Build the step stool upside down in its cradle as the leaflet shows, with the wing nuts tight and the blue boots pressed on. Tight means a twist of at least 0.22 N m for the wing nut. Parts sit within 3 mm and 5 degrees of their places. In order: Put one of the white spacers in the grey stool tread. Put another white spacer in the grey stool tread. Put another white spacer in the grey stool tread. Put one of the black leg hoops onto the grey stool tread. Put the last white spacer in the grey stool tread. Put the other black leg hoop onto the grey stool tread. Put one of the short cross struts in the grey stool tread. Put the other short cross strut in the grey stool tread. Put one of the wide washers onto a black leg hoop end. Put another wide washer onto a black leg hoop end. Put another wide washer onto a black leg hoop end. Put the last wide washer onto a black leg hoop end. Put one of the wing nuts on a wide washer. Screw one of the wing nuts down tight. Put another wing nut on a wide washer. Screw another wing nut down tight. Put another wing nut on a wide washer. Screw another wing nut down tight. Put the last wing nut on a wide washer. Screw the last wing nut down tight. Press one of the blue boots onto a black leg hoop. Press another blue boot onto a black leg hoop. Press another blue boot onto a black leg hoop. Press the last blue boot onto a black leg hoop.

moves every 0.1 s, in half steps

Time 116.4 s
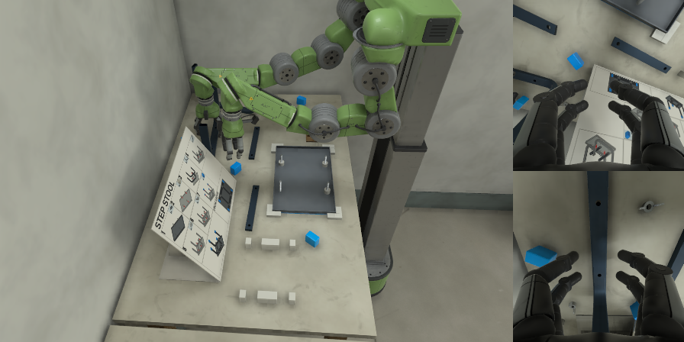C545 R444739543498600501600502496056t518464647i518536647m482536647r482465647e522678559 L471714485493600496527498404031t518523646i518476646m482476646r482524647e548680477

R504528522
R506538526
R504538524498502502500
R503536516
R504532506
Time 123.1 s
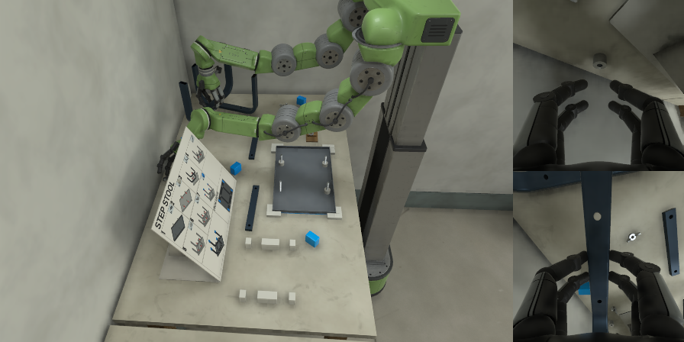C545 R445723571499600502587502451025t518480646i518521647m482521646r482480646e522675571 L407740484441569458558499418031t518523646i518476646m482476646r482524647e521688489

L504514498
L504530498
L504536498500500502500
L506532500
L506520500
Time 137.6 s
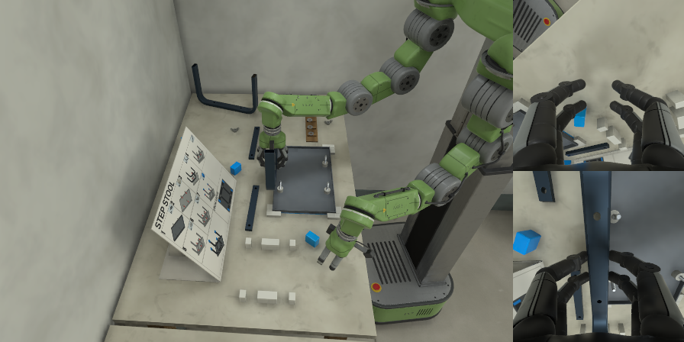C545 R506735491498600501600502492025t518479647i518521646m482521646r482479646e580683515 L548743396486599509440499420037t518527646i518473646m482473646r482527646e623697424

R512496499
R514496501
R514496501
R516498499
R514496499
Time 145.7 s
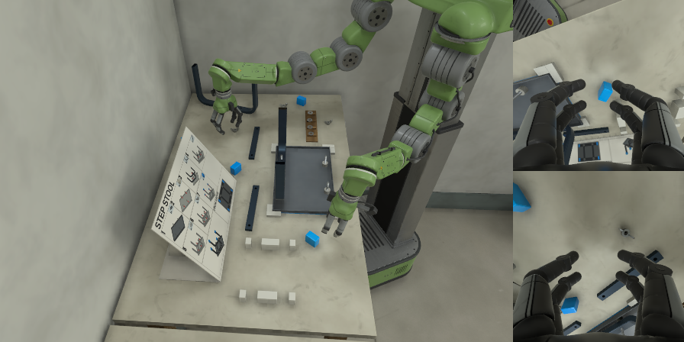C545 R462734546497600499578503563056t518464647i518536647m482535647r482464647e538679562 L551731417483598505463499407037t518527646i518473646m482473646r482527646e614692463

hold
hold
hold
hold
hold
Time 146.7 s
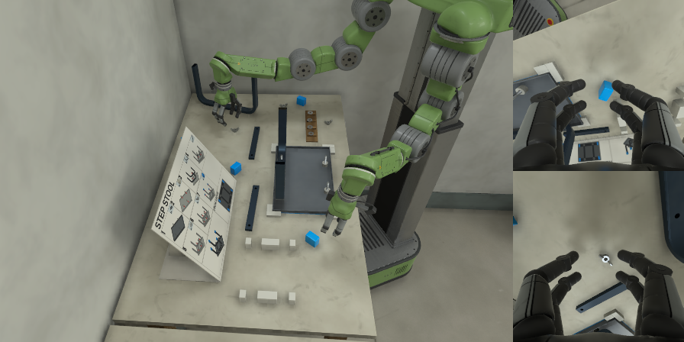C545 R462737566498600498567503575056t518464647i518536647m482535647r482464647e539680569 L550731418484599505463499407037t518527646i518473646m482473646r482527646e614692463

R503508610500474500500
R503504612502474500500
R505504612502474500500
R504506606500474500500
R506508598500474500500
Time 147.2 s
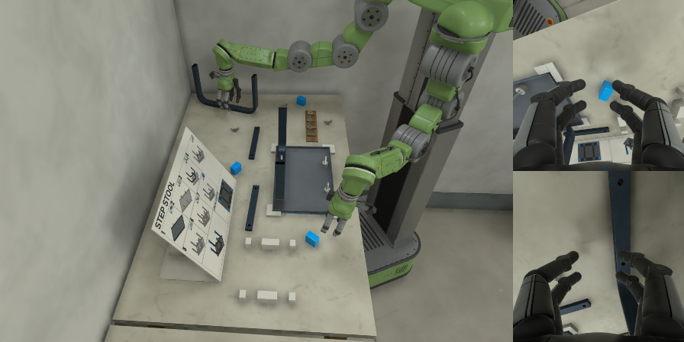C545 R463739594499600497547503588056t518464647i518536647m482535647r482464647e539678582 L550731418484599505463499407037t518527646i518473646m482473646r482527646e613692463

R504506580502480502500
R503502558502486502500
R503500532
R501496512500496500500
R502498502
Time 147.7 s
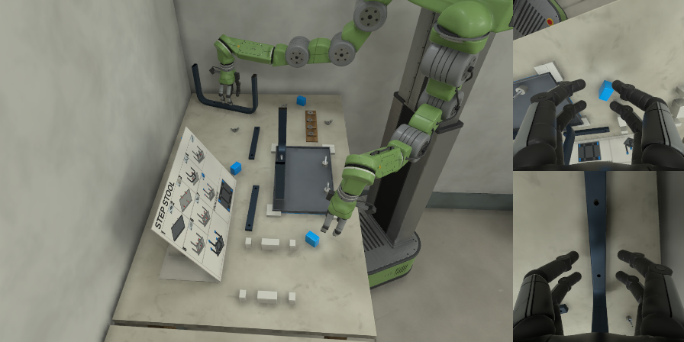C545 R463740605499600497538503593056t518464647i518536647m482535647r482464647e538676588 L550731418484599505463499407037t518527646i518473646m482473646r482527646e613692463

hold
hold
hold
R492510505
R481522510
R479530510500500502500
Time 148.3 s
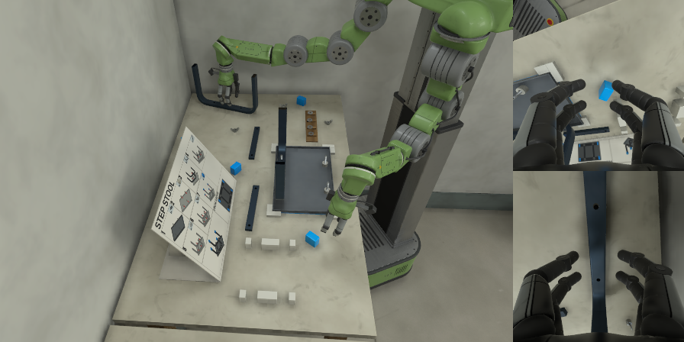C545 R461742606499600498538503593056t518464647i518536647m482535647r482464647e535675589 L550731418484599505463499407037t518527646i518473646m482473646r482527646e613692463

R483534507
R490534505
R498528502
R504518500
R504508498
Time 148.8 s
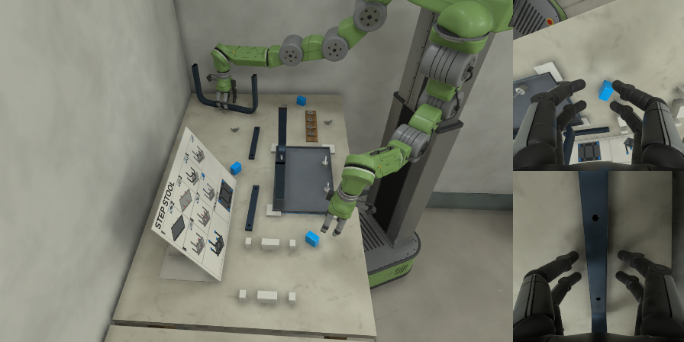C545 R458750608498600498538503593056t518464647i518536647m482535647r482464647e532676590 L550731418484599505463499407037t518527646i518473646m482473646r482527646e614692463

R504502498
hold
hold
R502498500
Rt500503500i500497500m500497500r500503500
Rt500509500i500491500m500491500r500509500
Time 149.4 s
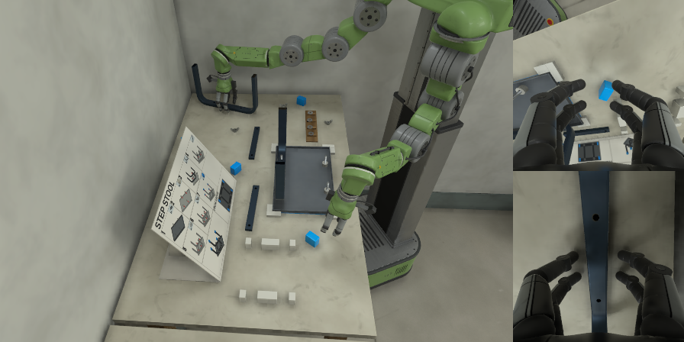C545 R458751607498600498538503593055t518464647i518536647m482535647r482464647e533676590 L550731418484599505463499407037t518527646i518473646m482473646r482527646e613692463

Rt500513500i500488500m500488500r500512500
Rt500513500i500487500m500487500r500512500
Rt500513500i500487500m500487500r500513500
Rt500501500i500487500m500488500r500513500
Rt500507497i500492497m500491497r500508497
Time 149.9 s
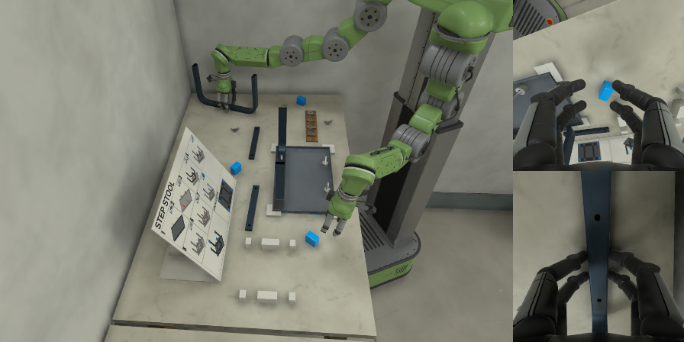C545 R458751607498600498538503593028t518478648i518522648m482522648r482478648e533676590 L550731418484599505463499407037t518527646i518473646m482473646r482527646e614692463

Rt500518492i500477489m500476489r500522490
Rt500529486i500465479m500464479r500537479
Rt500530485i500462478m500461477r500539478
Rt500529486m500462478r500538479
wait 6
R502494500
hold
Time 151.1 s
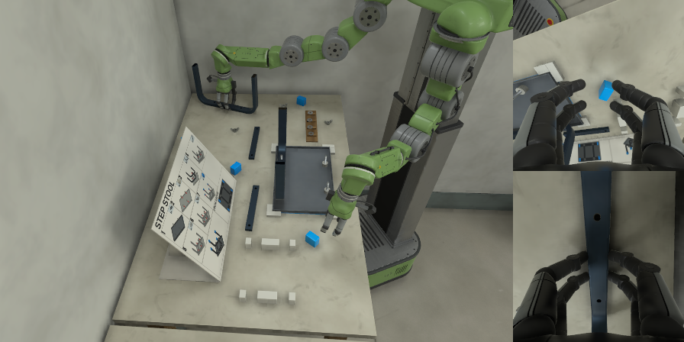C545 R458751608498600498538503593025t518479646i518520646m482520647r482479646e533676590 L550731418484599505463499407037t518527646i518473646m482473646r482527646e614692463

hold
R504474500
R504454500
R502442498500502500500
R501442492502508500500
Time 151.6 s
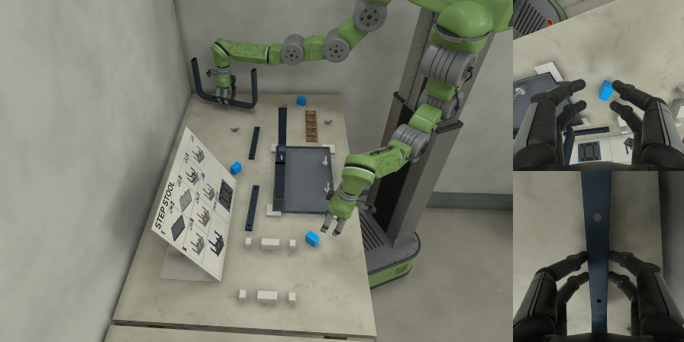C545 R458743608498600498539503592025t518479646i518520646m482520647r482479646e533675590 L550731418484599505463499407037t518527646i518473646m482473646r482527646e614692463

R500448470500520500500
R502456446500530500500
R514466419500532500500
R526474398500530500500
R538480393500524498500
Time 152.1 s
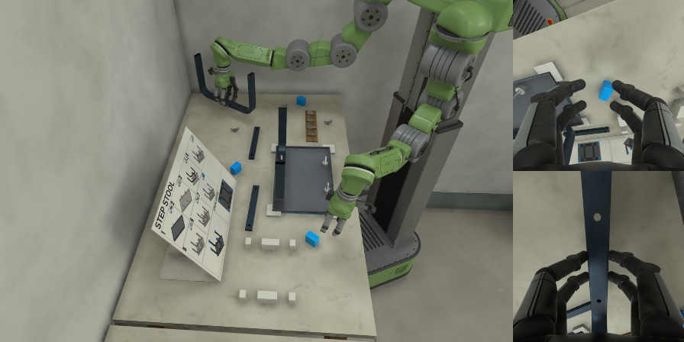C545 R460735589497600499561503579025t518479646i518520646m482520647r482479646e537677582 L550731418484599505463499407037t518527646i518473646m482473646r482527646e613692463

R544484392500520498500
R546486394500516500500
R548490392500516498500
R548492396498514498500
R546494398498514498500
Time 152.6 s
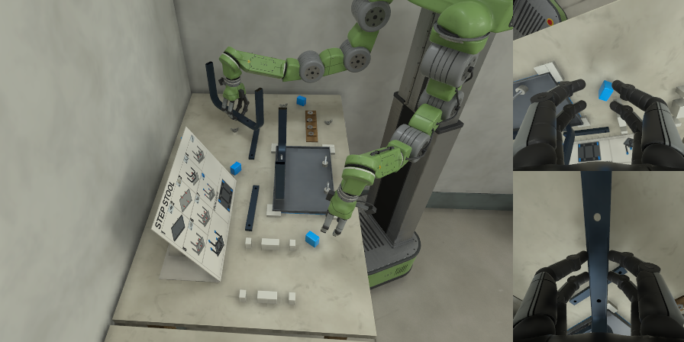C545 R472732561497600499572503570025t518479646i518520646m482520647r482479646e548683569 L550731418484599505463499407037t518527646i518473646m482473646r482527646e614692463

R544492398500512498500
R546490394500512498500
R546488396500512500500
R548490398498514500500
R548490400498514500500
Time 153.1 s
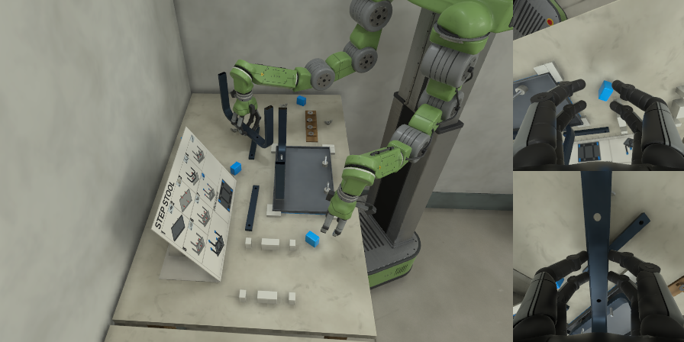C545 R482731536497600500579502561025t518479646i518520646m482520647r482479646e555686559 L550731418484599505463499407037t518527646i518473646m482473646r482527646e613692463

R548490400498512498500
R552490402500512498500
R556490401500512500500
R558492403498512500500
R561494405498512500500
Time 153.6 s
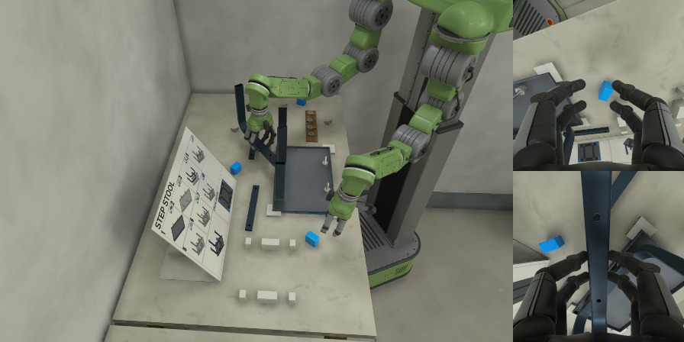C545 R497729507497600500586503551025t518479646i518520646m482520647r482479646e561687550 L550731418484599505463499407037t518527646i518473646m482473646r482527646e613692463

R565492407498512500500
R569492408498512498500
R574496416498512498500
R578500426500510500500
R585498435500512500500
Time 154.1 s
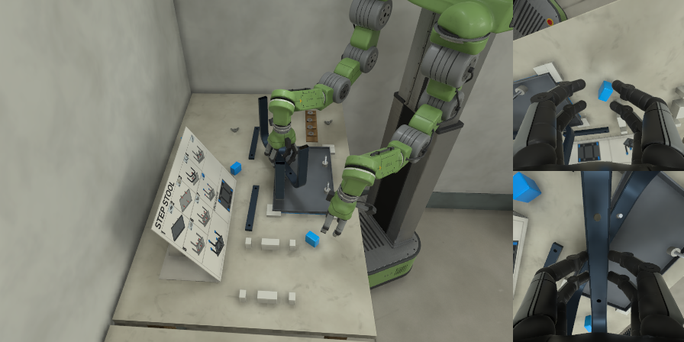C545 R516729484497600501591502541025t518479646i518520646m482520647r482479646e567688540 L550731417484599505463499407037t518527646i518473646m482473646r482527646e613692463

R592496443498518500500
R596504470498528498500e544514500
R594510501498538498500
R586510527498544498500
R575508540500546500500
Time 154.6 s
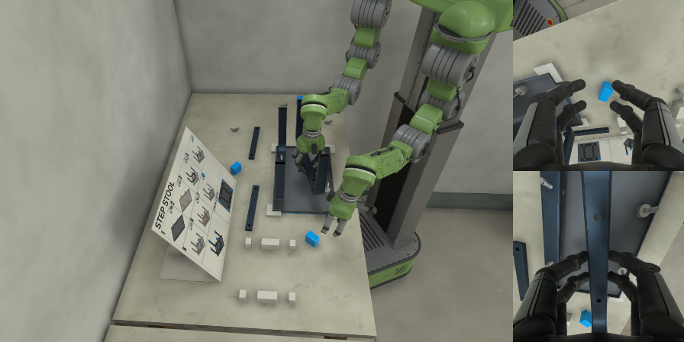C545 R540732482497600501599503510025t518479646i518520646m482520647r482479646e579693543 L550731417484599505463499407037t518527646i518473646m482473646r482527646e614691463

R559506539500538500500
R542506529500528498500
R524504518502516498500
R511502509502508498500
hold
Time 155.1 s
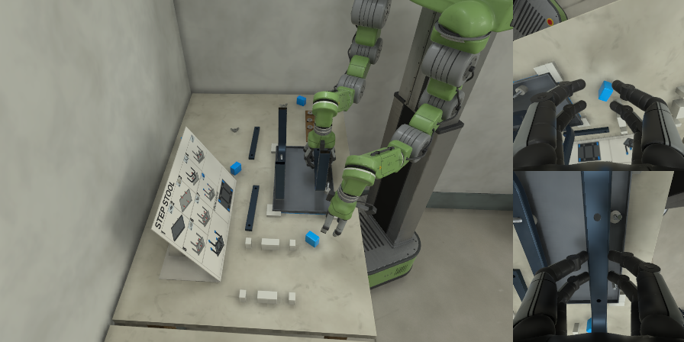C545 R548733487498600502600503492025t518479646i518520646m482520647r482479646e585697550 L550731417484599505463499407037t518527646i518473646m482473646r482527646e613691463

hold
hold
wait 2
R500498504
R500500506
Rt500528487m500462477
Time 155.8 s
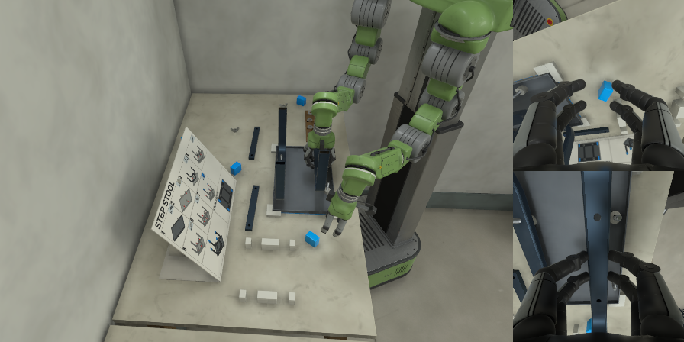C545 R548734487498600502600502492025t518479646i518520646m482520647r482479646e585697550 L550731417484599505463499407037t518527646i518473646m482473646r482527646e613691463

hold
hold
R502496502
R508498501
R512498501
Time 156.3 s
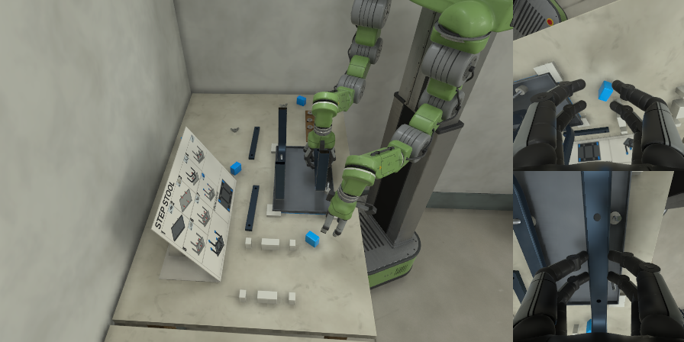C545 R548734487498600502600502492025t518479646i518520646m482520646r482479646e585697550 L550731417484599505463499407037t518527646i518473646m482473646r482527646e613691463

R512498501
R512498499e504494500
R512498501e504490504 Le500500500
R512498501e504492504 Le498502500
R512498501
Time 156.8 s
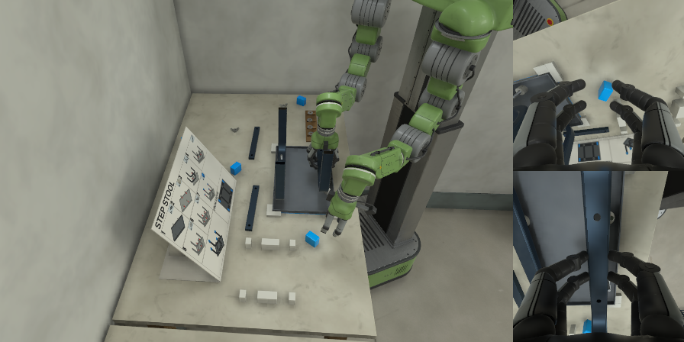C545 R551734487498600502600502492025t518479646i518520646m482520646r482479646e587696551 L550731417484599505463499407037t518527646i518473646m482473646r482527646e613691463

R512496501
R514496501
R514496501
R514498501
R512498501
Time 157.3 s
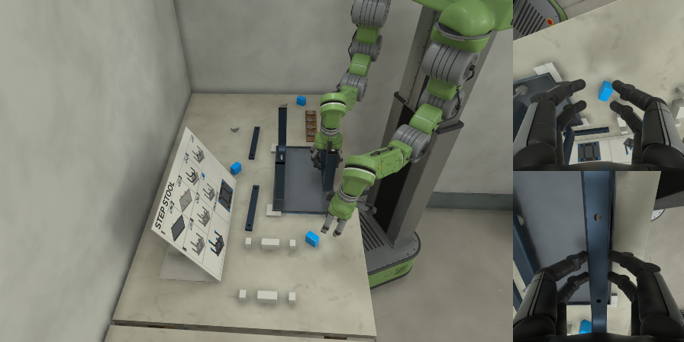C545 R554734487498600502600502492025t518479646i518520646m482520646r482479646e588697552 L550731417484599505463499407037t518527646i518473646m482473646r482527646e613691463

R512500501500498498500
R510502501
R506506502500500500500
R504506502
R502506502
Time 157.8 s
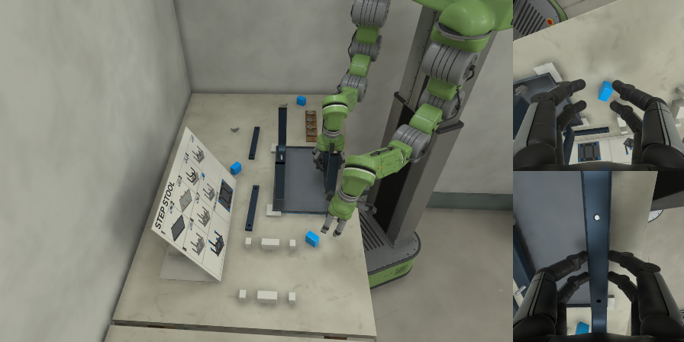C545 R556736486499600502600502492025t518479646i518520646m482520646r482479646e588698552 L550731417484599505463499407037t518527646i518473646m482473646r482527646e613691463

R500508502
R500508502
R500508502
R500508502
R502508502
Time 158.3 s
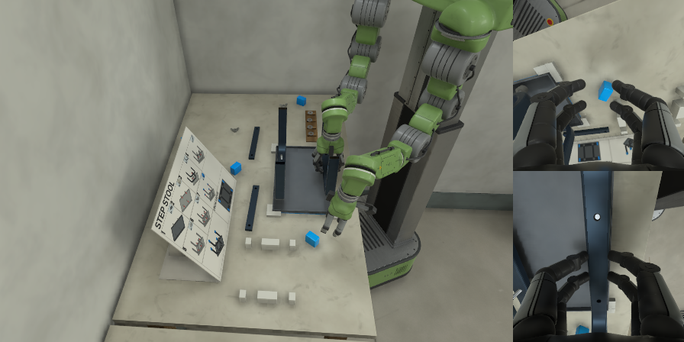C545 R556739486498600502600502492025t518479646i518520646m482520646r482479646e588700552 L550731417484599505463499407037t518527646i518473646m482473646r482527646e613691463

R502508502
R500506502
R500506504
R500506504
R500510502
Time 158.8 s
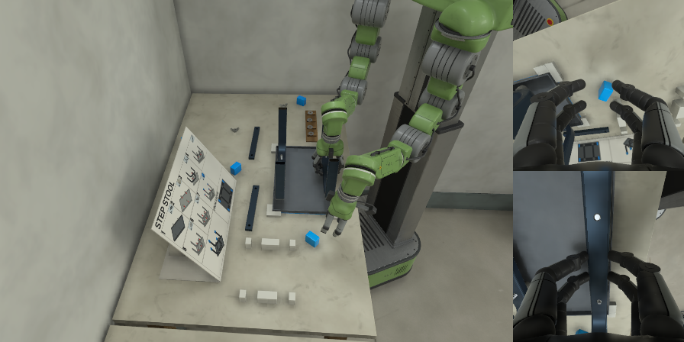C545 R556742486498600502600502492025t518479646i518520646m482520646r482479646e588701553 L550731417484599505463499407037t518527646i518473646m482473646r482527646e613691463

R500508502
R500508504
R502508504
R502508504
R502506502
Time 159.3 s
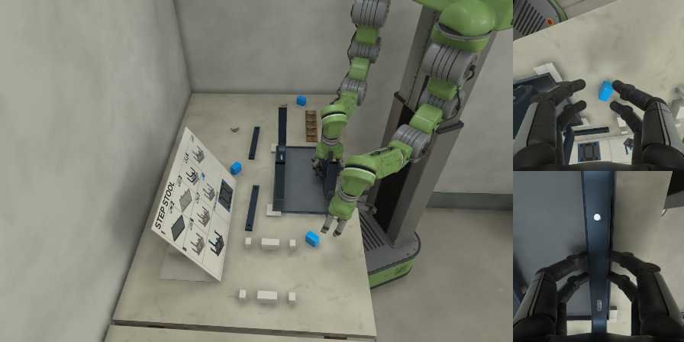C545 R556745486498600502600502492025t518479646i518520646m482520646r482479646e589703554 L550731417484599505463499407037t518527646i518473646m482473646r482527646e613691463

R502504502
R502502502
hold
hold
hold
R502502502t500516494i500478491m500477490r500523490
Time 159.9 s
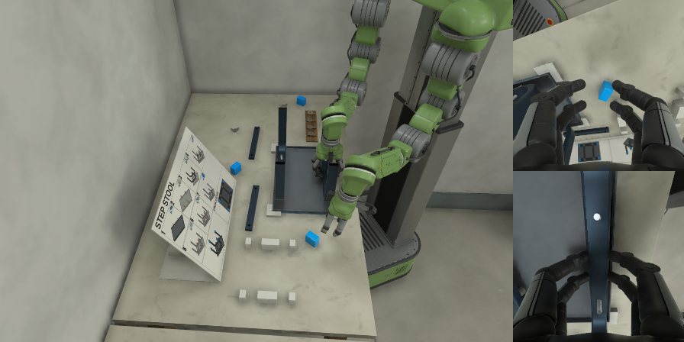C545 R556746486498600502600502492025t518479646i518520646m482520646r482479646e589703554 L550731417484599505463499407037t518527646i518473646m482473646r482527646e613691463

R502504502t500501500i500498500m500497500r500503500
Rt500499500i500501500m500501500r500499500
Rt500499500i500501500m500501500r500499500
Rt500499500i500501500m500501500r500499500
Rt500498500i500502500m500502500r500499500
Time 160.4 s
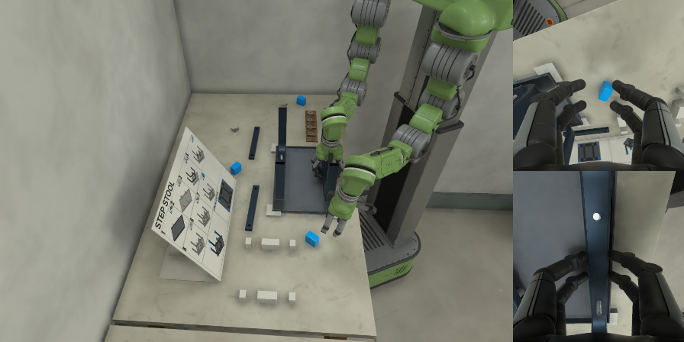C545 R556747486498600502600502492031t519476647i518523647m482523647r482476647e589703554 L550731417484599505463499407037t518527646i518473646m482473646r482527646e613691462

Rt500494500i500507500m500507500r500494500
R500496504i500506500
R498478504t500497500m500504500r500496500
R494458504498498500500r500499500
R483442513492494501500
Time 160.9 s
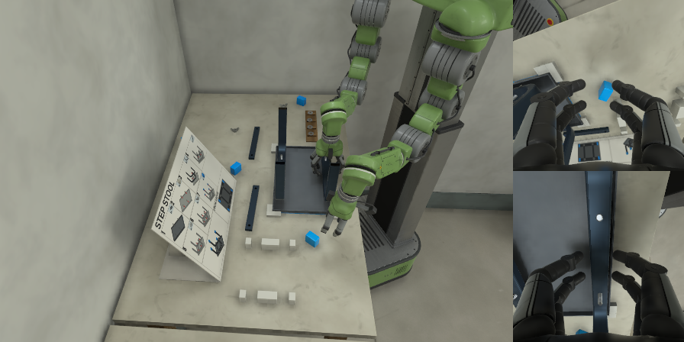C545 R555741487498600500600502494042t519471647i518529647m482529647r482471647e588702553 L550731417484599505463499407037t518527646i518473646m482473646r482527646e613691463

R468432527486490501500
R447432540484492501500
R432440548486496501500
R423446546494504500500
R421448544500512500500
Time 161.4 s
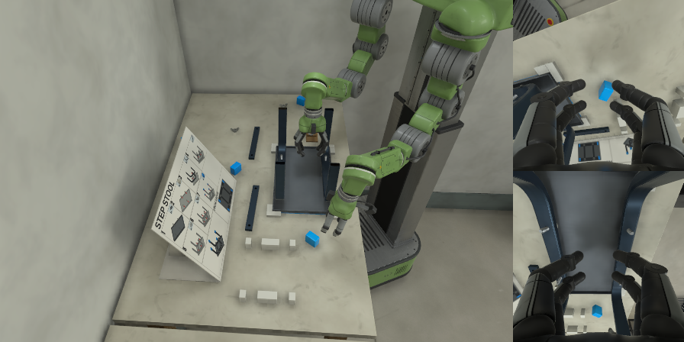C545 R539724497498599489600502495042t519471647i518529647m482529647r482471647e586696558 L550731418484599505463499407037t518527646i518473646m482473646r482527646e613691462

R419452545506520500500
R415456545512524499500
R411464543514524499500
R405476542516524499500
R403492540514520499500
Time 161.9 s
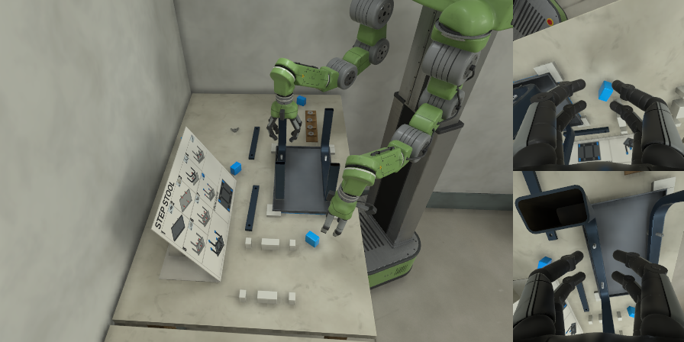C545 R515716508499600500597501475042t519471647i518529647m482529647r482471647e574682554 L550731418484599505463499407037t518527646i518473646m482473646r482527646e613691463

R405504538512518499500
R407520538510514499500
R411532539508510501500
R424546548504504502500
R440554559500496504500
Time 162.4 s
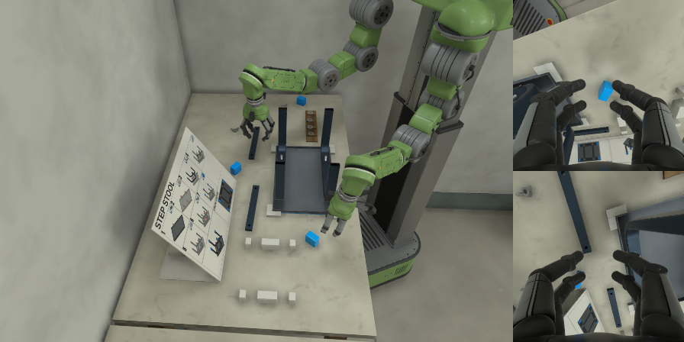C545 R492724520502600507594501467042t519471647i518529647m482529647r482471647e558681551 L550731417484599505463499407037t518527646i518473646m482473646r482527646e614691463

R464560575498488504500
R483560586496482504500
R495558589494480504500
R501554582494480504500
R505544566494482502500
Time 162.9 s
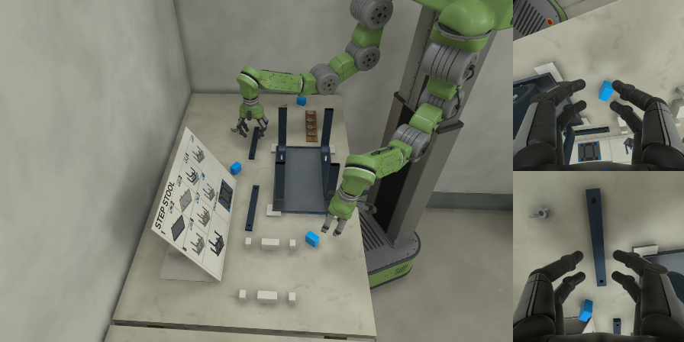C545 R488739541498600503598502483042t519471647i518529647m482529647r482471647e560692561 L550731418484599505463499407037t518527646i518473646m482473646r482527646e614691463

R508532550496488500500
R506516530498494500500
R503504514500496502500
R502500506
Re504452500
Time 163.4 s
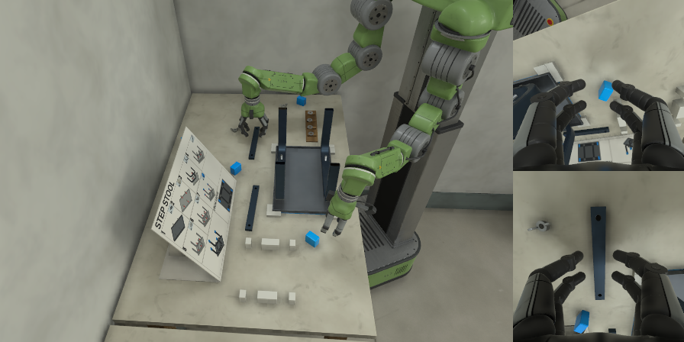C545 R489742546498600502599502488042t519471647i518529647m482529647r482471647e564695564 L550731418484599505463499407037t518527646i518473646m482473646r482527646e613691463

hold
Re502452500
Re502452500
Re502452500
R502498500
Re502452500
R502498500
Re502452500
Re502452500
Re502452500
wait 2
R502518502
R502538504
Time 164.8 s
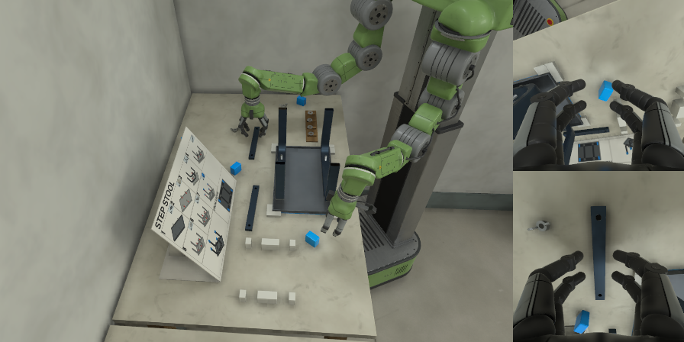C545 R489744546498600502599503488042t519471647i518529647m482529647r482471647e564695564 L550731418484599505463499407037t518527646i518473646m482473646r482527646e613691463

R502544504
R502536504
R504522502
R504510502
hold
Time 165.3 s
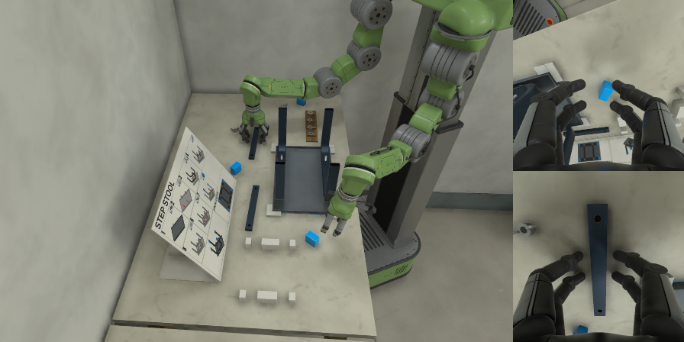C545 R489752546498600502599503488042t519471647i518529647m482529647r482471647e565698565 L550731418484599505463499407037t518527646i518473646m482473646r482527646e613691463

hold
hold
Rt500504500i500497500m500497500r500503500
Rt500509500i500491500m500491500r500509500
Rt500513500i500488500m500488500r500512500
